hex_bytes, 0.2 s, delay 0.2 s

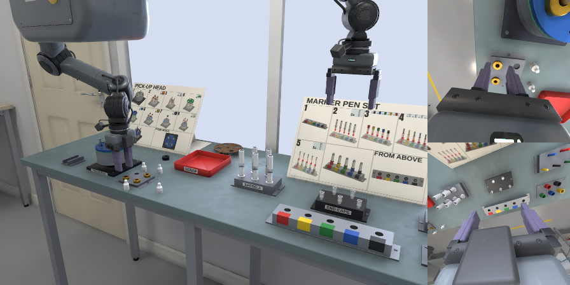R 350 180 842, 0 100 0, 79 0 -62, 94. L -323 436 1064, 0 100 0, 58 0 82, 35. Base. Camera 496, -1 32 95, 100 2 0

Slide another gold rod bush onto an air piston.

8008008008008008000007F780583E8008037EA9FE800800800
